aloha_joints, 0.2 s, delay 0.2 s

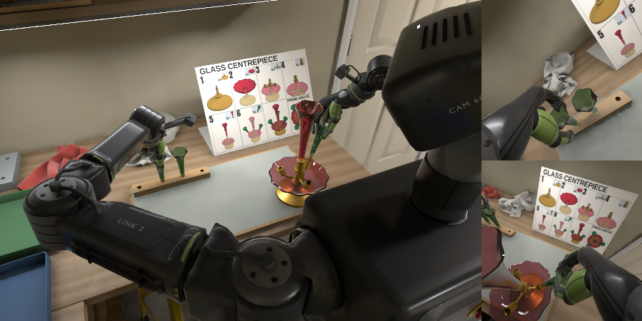R joints 99 61 -94 113 -93 60 -118, 476 -177 181, -19 40 -90, 98 3 -19, 19, tips 14 28 124, 23 62 125, 6 63 125, -11 43 56, -22 42 51. L joints 91 48 -96 86 -115 57 -134, 616 265 109, 0 0 -100, -100 1 0, 45, tips 15 -15 125, 24 -75 126, 6 -76 125, -10 -40 66, -21 -39 60. Torso joints 430. Base. Camera -135 324 700, 71 -30 -63, -39 -92 0
[1.583, 0.841, -1.674, 1.497, -2.006, 0.987, -2.337, 0.47, 0.015, -0.015, 0.125, 0.024, -0.075, 0.126, 0.006, -0.076, 0.125, -0.010, -0.040, 0.066, -0.021, -0.039, 0.060, 1.736, 1.068, -1.640, 1.966, -1.630, 1.039, -2.056, 0.20, 0.014, 0.028, 0.124, 0.023, 0.062, 0.125, 0.006, 0.063, 0.125, -0.011, 0.043, 0.056, -0.022, 0.042, 0.051, 0.430, 0.000, 0.000, 0.000]

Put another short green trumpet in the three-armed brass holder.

[1.582, 0.843, -1.674, 1.500, -2.009, 0.985, -2.334, 0.23, 0.015, -0.025, 0.125, 0.024, -0.060, 0.126, 0.006, -0.063, 0.125, -0.010, -0.040, 0.065, -0.021, -0.040, 0.059, 1.710, 1.062, -1.652, 1.990, -1.673, 1.015, -2.019, 0.05, 0.015, 0.040, 0.121, 0.022, 0.054, 0.122, 0.007, 0.055, 0.121, -0.011, 0.043, 0.055, -0.021, 0.041, 0.052, 0.430, 0.000, 0.000, 0.000]
